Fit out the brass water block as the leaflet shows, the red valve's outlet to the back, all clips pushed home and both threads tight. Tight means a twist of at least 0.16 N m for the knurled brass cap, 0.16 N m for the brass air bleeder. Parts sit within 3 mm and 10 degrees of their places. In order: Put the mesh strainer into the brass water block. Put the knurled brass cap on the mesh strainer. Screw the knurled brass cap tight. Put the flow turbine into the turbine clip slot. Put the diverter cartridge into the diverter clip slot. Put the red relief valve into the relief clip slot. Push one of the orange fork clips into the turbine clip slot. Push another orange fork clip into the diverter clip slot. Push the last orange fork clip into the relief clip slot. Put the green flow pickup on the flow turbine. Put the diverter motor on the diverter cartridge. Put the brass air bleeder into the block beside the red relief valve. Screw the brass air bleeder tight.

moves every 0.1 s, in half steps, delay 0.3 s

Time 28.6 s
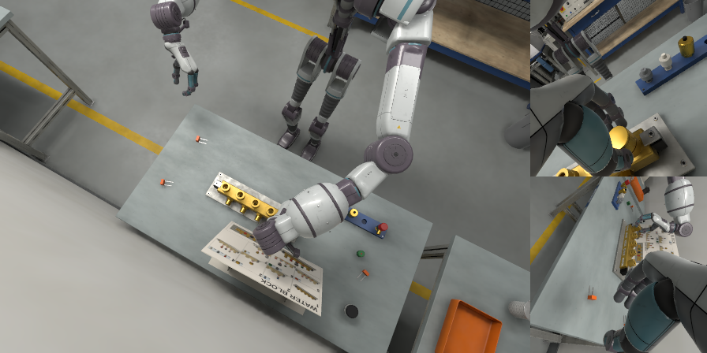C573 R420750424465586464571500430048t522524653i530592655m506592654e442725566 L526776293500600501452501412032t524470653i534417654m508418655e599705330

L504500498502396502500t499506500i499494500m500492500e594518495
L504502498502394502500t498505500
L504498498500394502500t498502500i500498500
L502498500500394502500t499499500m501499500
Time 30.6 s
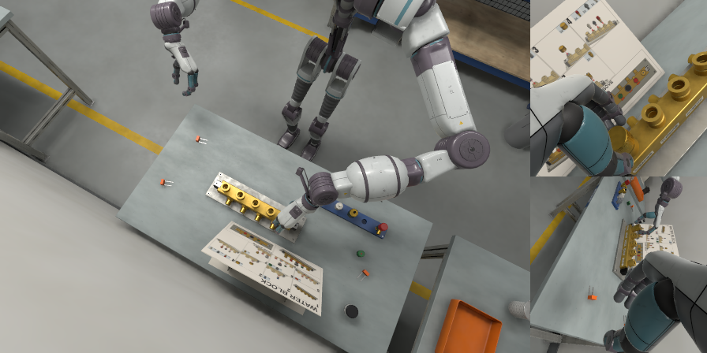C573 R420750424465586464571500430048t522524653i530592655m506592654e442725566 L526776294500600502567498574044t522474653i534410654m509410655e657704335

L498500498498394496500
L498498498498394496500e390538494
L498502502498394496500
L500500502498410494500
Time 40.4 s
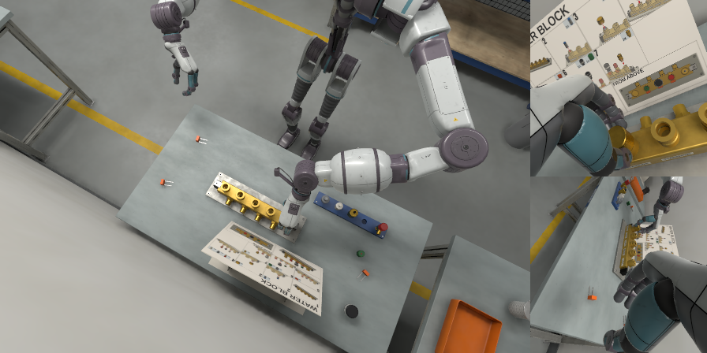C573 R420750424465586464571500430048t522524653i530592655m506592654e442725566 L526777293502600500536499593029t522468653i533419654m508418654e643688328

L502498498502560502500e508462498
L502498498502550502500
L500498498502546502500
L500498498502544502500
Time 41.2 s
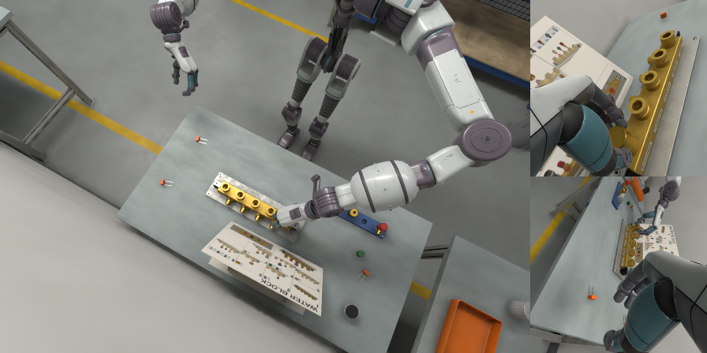C573 R420750424465586464571500430048t522524653i530592655m506592654e442725566 L527778294500600500596500528028t522467653i534419654m508418654e652678329

L500498498502548502500t500474492m500513495e482534497
L500498498502560500500
L498498498502572500500
L498498498500582500500e430532490
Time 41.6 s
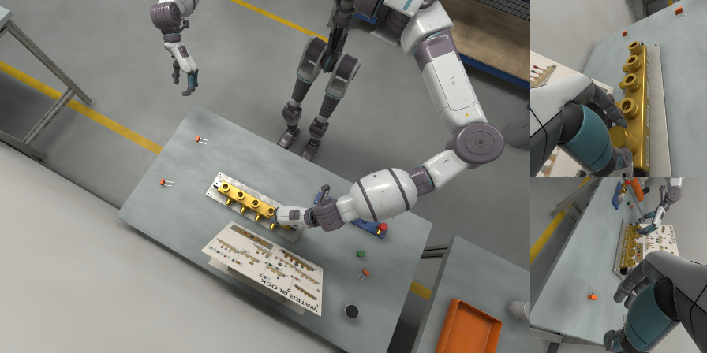C573 R420750424465586464571500430048t522524653i530592655m506592654e442725566 L527778293500600500600500493028t522467653i534419654m508418654e649682329

L498498498500592500500
L498498498502600498500e386518490
L498498498502604498500
L496498498500606498500e370502497
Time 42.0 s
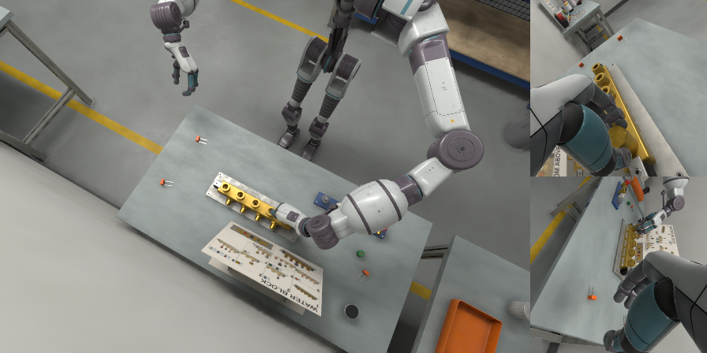C573 R420750424465586464571500430048t522524653i530592655m506592654e442725566 L527777293500600499581500442028t522467653i534419654m509418655e640689327

L496498500500606498500
L496498500498606496500e385490508
L498498500498606496500
L498498502498590496500e427484510
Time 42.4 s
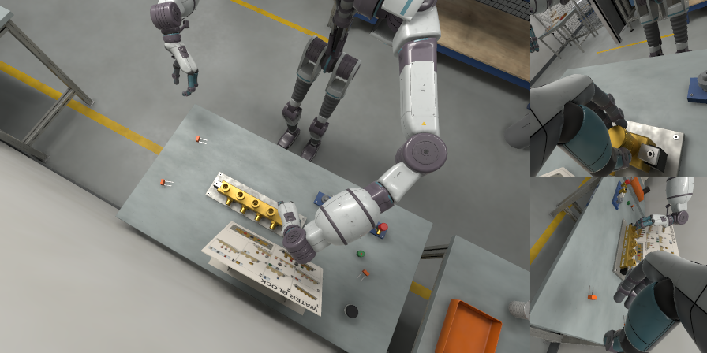C573 R420750424465586464571500430048t522524653i530592655m506592654e442725565 L527777293498600500518500402028t521467653i534419654m509417655e617693326

L498498502500550496500
L498498502
hold
Lt501478493i498511497m500512495
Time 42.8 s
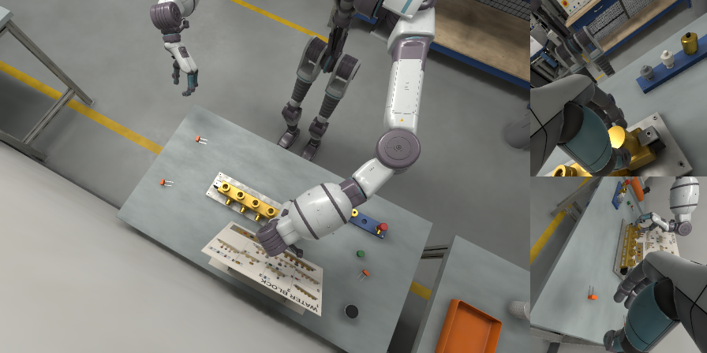C573 R420750424465586464571500430048t522524653i530592655m506592654e442725565 L527777293499600500451500413029t521467653i534419654m509418655e598691327

Lt500486497i499507499m500508498
L498498502500496500500t500498500i500501500m500501500
L498498502500494500500t500501500i500499500m500499500
L500500502500494500500
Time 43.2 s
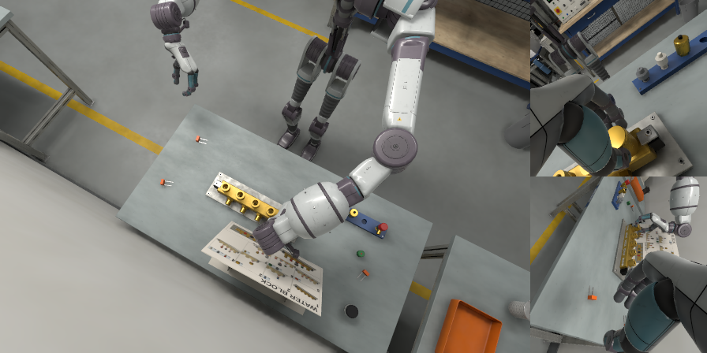C573 R420750424465586464571500430048t522524653i530592655m506592654e442725566 L527778293500600501450501414029t521467653i534419654m509418654e596690328

L500500500500478500500i500499499m500499499
L498500500500440500500t500500499i500499500m500499500e538506492
L500500500500410500500t500503500i500496500m500496500
L504498498500396500500t500506500i499493500m500494500e597508489
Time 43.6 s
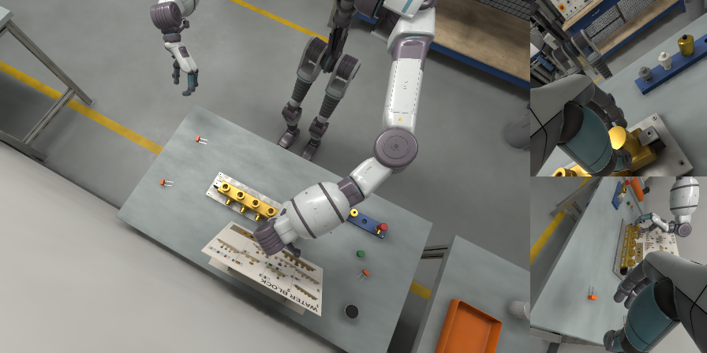C573 R420750424465586464571500430048t522524653i530592655m506592654e442725566 L527777293500600501454501411033t521470653i534417655m509416655e596690328

L504496498500394502500t501506500
L504496498500394504500t500502500i500497500e622498498
L502500500502394504500
L502496500500394504500e624486509
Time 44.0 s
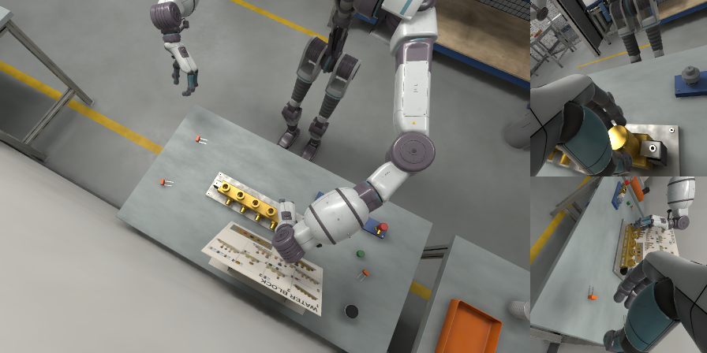C573 R420750424465586464571500430048t522524653i530592655m506592654e442725566 L526778293502600500518499402042t521474653i534411654m509411654e609692326

L502500502500400504500t500499500
L502496500500412506500e592470511
L502500500500424504500
L500498500500432504500
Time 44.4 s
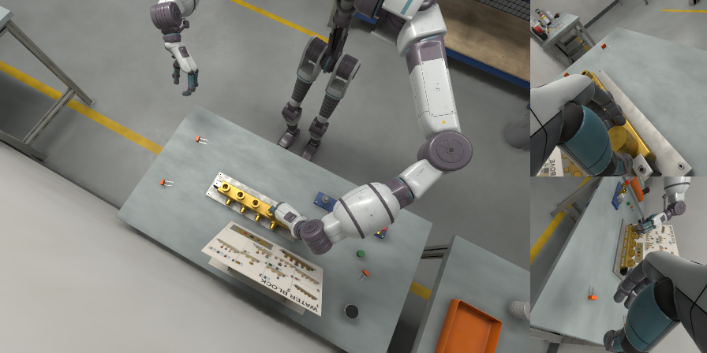C573 R420751424465586464571500430048t522524653i530592655m506592654e442725566 L526778293503600500582498443045t521475653i534410654m509410654e633691327

L500498500498444504500
L502500500498454502500e518458501
L500500502498456502500
L500500502498456500500
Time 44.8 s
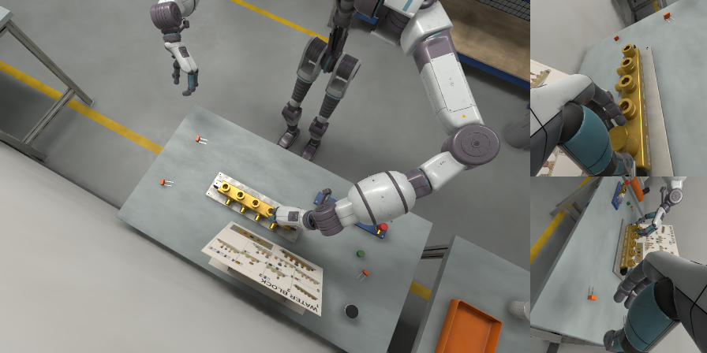C573 R420750424465586464571500430048t522524653i530592655m506592654e442725566 L526777293501600501600499494044t521475653i534410654m509410654e647684328

L500498500500458500500e506478502
L500498500500458500500
L502502500498456500500
L502500500498456500500
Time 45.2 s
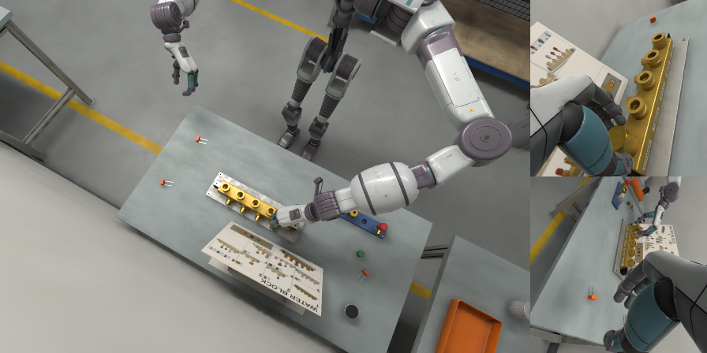C573 R420750424465586464571500430048t522524653i530592655m506592654e442725566 L526777293501600501596499527044t521475653i534410654m509410654e649675328

L500500500500456500500
L498500500498446500500
L500502500498432500500e482526495
L500500500498422500500
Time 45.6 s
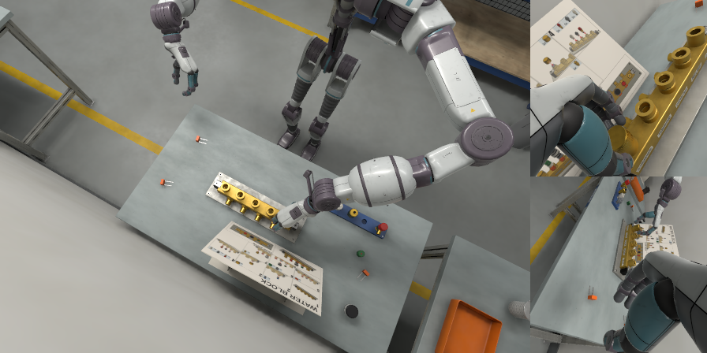C573 R420750424465586464571500430048t522524653i530592655m506592654e442725566 L527777293500600501583499556044t521475653i534410654m509410654e651676329

L498498500498410498500e444522489
L498500500500400498500
L498500500498396498500e405522487
L500506502500394496500
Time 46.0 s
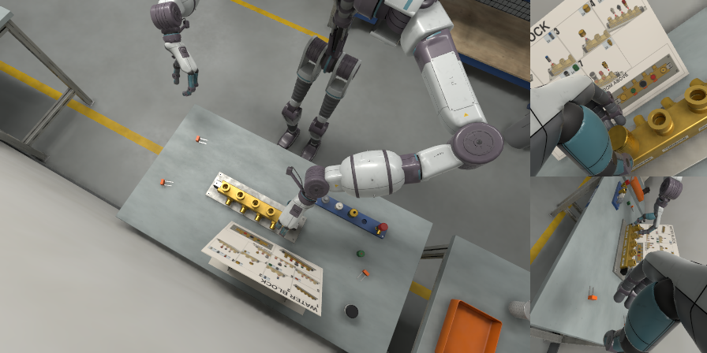C573 R420750424465586464571500430048t522524653i530592655m506592654e442725566 L527778293499600501544499590044t521475653i534410654m509410654e648681328

L498500502500394494500e392526492
L498502502502406494500
L498500502500444494500
L500500504500480494500
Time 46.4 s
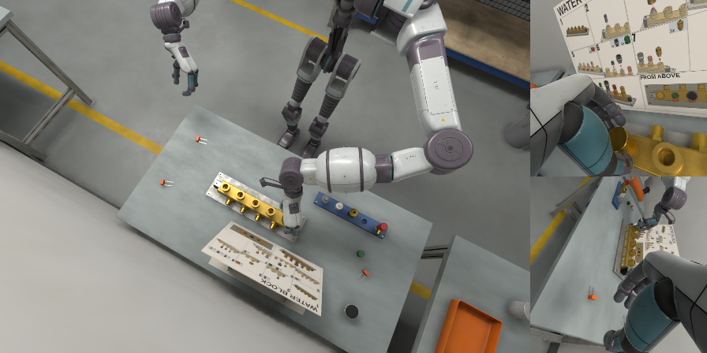C573 R420750424465586464571500430048t522524653i530592655m506592654e442725566 L527777293497600501468499595044t521475653i534410654m509410654e631686326

hold
L502500502
hold
hold
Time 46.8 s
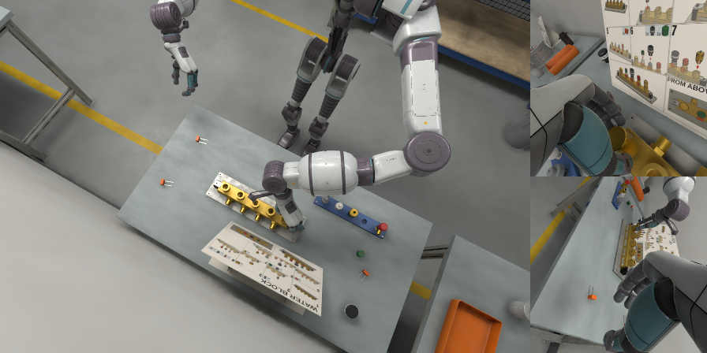C573 R420750424465586464571500430048t522524653i530592655m506592654e442725565 L526777293500600500437500578044t521475653i534410654m509410654e619691326

L498500500500502500500t500497500i500504500m500504500
L498500500500504500500t500493500i500507500m500507500
L500500500500506500500t500490500i500510500m500510500
L502500500500508500500t500495500i500505500m500505500
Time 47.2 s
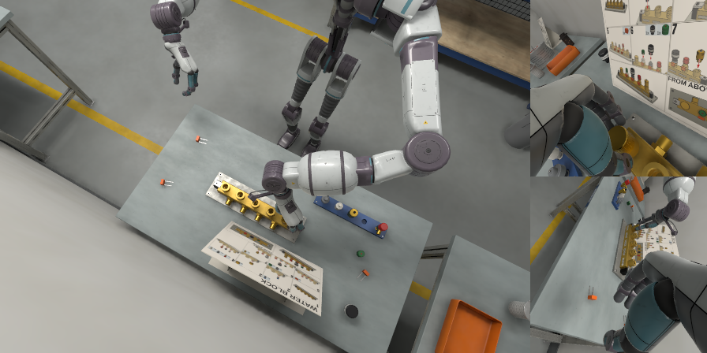C573 R420750424465586464571500430048t522524653i530592655m506592654e442725566 L527777293500600500438500578044t521475653i534410654m509410654e618691326

L502500500500532500500t500501500i500501500m500501500e528484497
L500502500500570500500t501490498i499504499m500504498
L500500500500596502500t501479494i498509497m500509496e590470503
L502498500500606502500t502472492i498512496m500513495
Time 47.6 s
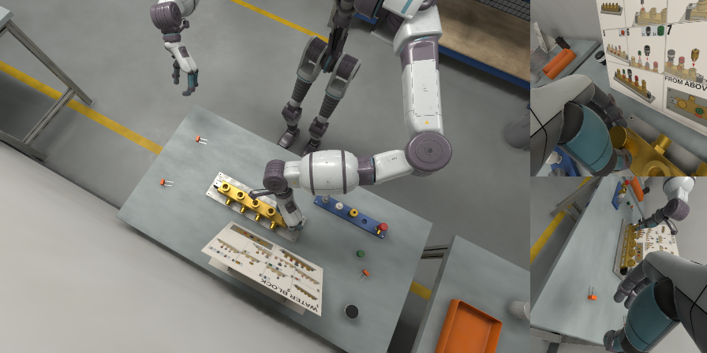C573 R420750424465586464571500430048t522524653i530592655m506592654e442725566 L526777293500600500443500582032t522469653i534417655m509417655e619690326

L502498500500606502500e602474511
L502498498502606504500t502473492i498513497m499514495
L502498498502598504500e577474514
L502496498502584504500
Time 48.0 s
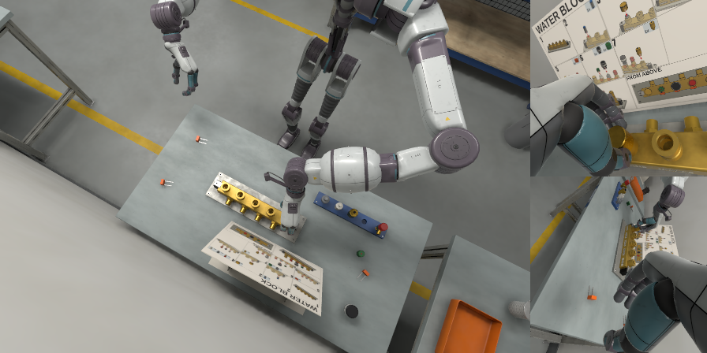C573 R420750424465586464571500430048t522524653i530592655m506592654e442725566 L526778293502600500509500600029t522467653i534419654m509417654e634685326

L502498498502574504500
L500498498502564504500e510462503
L500498498502550502500
L500498498500542502500
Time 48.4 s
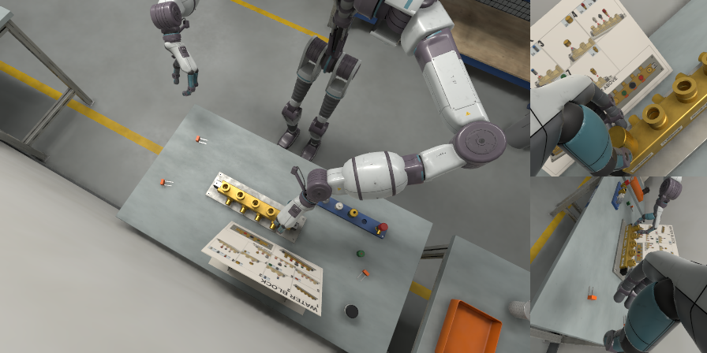C573 R420750424465586464571500430048t522524653i530592655m506592654e442725566 L526778294502600500570499571028t522467653i533419655m508418654e649679328

L500498498500542502500t500474492i499512496m500512495e490476497
L500498496502542500500
L500498496502540500500e498518500
L498496498500542500500e510550503
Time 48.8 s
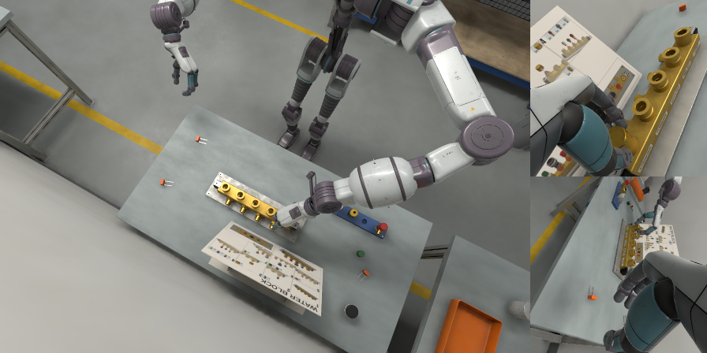C573 R420750424465586464571500430048t522524653i530592655m506592654e442725566 L527778294500600500591500541028t522467653i533419655m508418654e650673329

L500496498500544500500
L500496496502544502500
L498496498502546502500
L498496498502558500500
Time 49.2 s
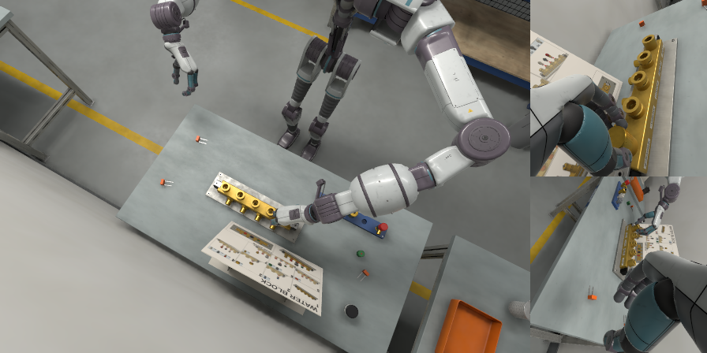C573 R420750424465586464571500430048t522524653i530592655m506592654e442725566 L527778294501600500599499510028t522467653i534419654m508418654e649676328

L498496498502570500500e450536493
L498498498502580500500
L496498498500592500500e409526487
L496496498500600500500
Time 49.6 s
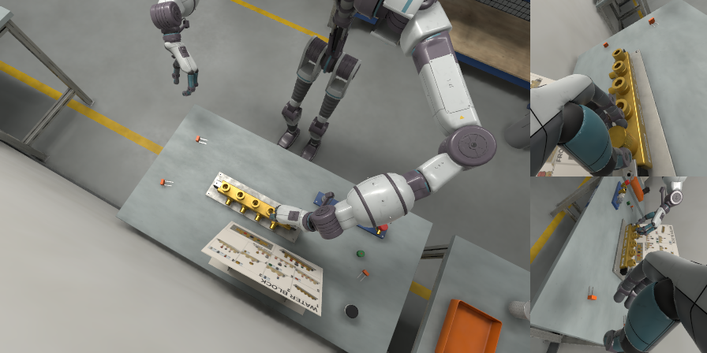C573 R420750424465586464571500430048t522524653i530592655m506592654e442725566 L527778293500600500596500471028t522467653i534419654m509418654e647686328

L496496498500604498500e376510491
L496496500500606498500
L496498500500606498500e374496503
L496498500500606496500
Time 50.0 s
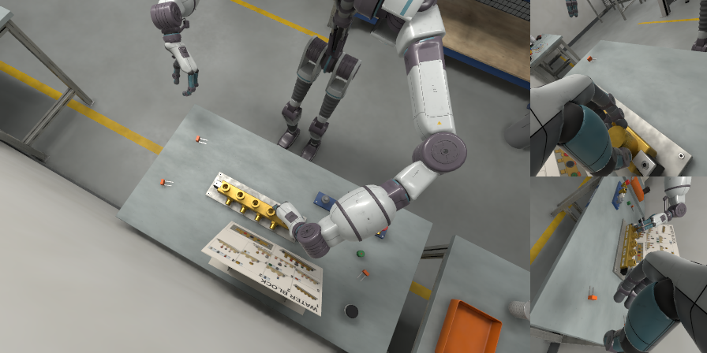C573 R420750424465586464571500430048t522524653i530592655m506592654e442725565 L527778293499600500556500417028t522467653i534419654m509417654e630692326

L496496502498606496500e397486511
L496496502498592496500
L496496502500554496500
hold
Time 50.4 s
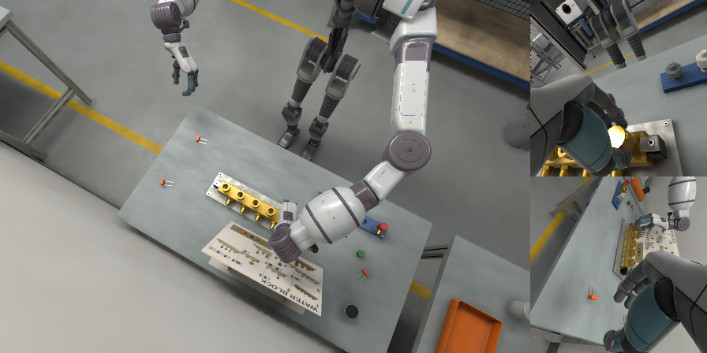C573 R420750424465586464571500430048t522524653i530592655m506592654e442725565 L527778293498600500480500402028t522467653i534419654m509418654e606692327

hold
L498496502498496498500t500476493i498511497m500512496
L498496502498494500500t500489498i499505499m500505499
L498496502500494500500t501500500i500499500m500501500
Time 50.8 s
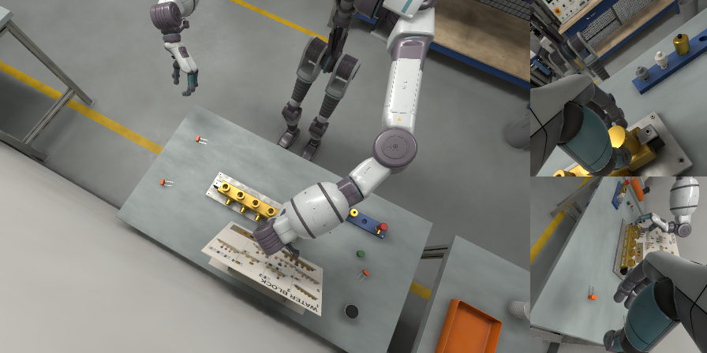C573 R420750424465586464571500430048t522524653i530592655m506592654e442725566 L527778293500600501449501414028t522467653i534419654m509418654e596690328

L498498502500486500500t500501500m500500499
L498498502500452500500i500499500m500500499e526504493
L500498500500416500500t500500499m500499500
L502500498502398500500t500501499i500499499m500497500e587508489
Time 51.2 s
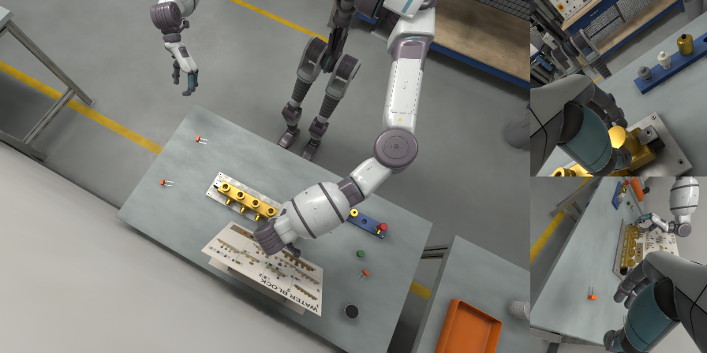C573 R420750424465586464571500430048t522524653i530592655m506592654e442725566 L527778293500600500453500412031t522469653i535417655m509417655e597690328

L504500498502394502500t501505499i499495499m500494500
L504498498500394502500t501505500i499493500e620500496
L502496500500394504500t500504501
L502496500500394504500t499501501i500498501m500498501e626486507
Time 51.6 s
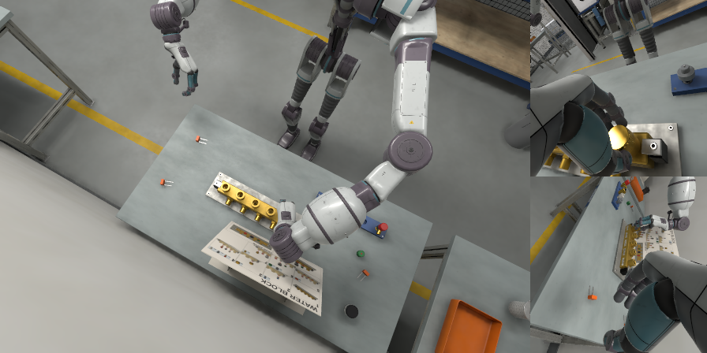C573 R420751424465586464571500430048t522524653i530592655m506592654e442725566 L526778293501600500512500401035t521471653i535416654m509415654e607692326

L504502502502398504500m500499500
L502498500500408504500e598474511
L502498500500420504500
L500498500500430504500e556462509
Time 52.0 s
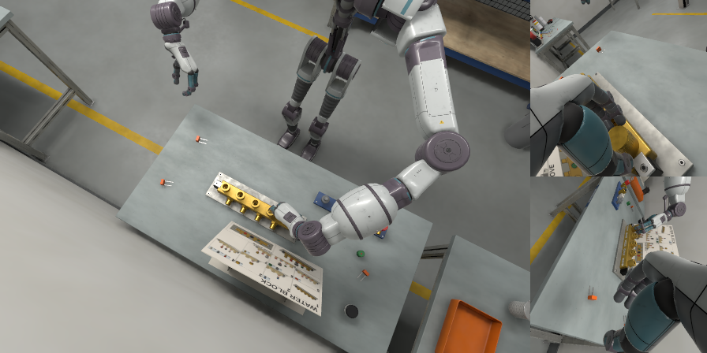C573 R420751424465586464571500430048t522524653i530592655m506592654e442725566 L526778293502600500579498438045t521475653i534409655m509410655e631690326

L500500500498440504500
L500498500498450504500
L502500502498456502500
L502500502500458500500
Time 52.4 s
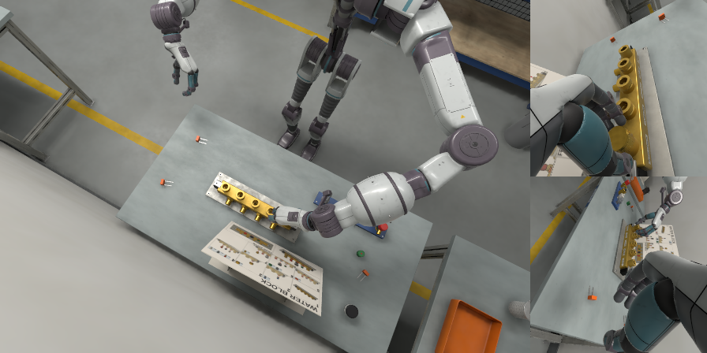C573 R420750424465586464571500430048t522524653i530592655m506592654e442725566 L526778293501600501600499491044t521475653i534410655m509410654e646684328

L502498500500458500500
L500500500498458500500
L500500502498458500500
L500500502500458500500
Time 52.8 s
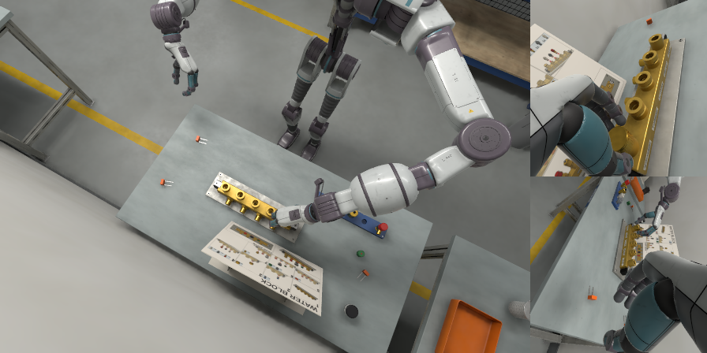C573 R420750424465586464571500430048t522524653i530592655m506592654e442725566 L526778293501600501597499524044t521475653i534410655m509410654e649676328

L500500500500456500500
L500500498498450500500
L500500500498438500500
L500500500498426500500e476526495
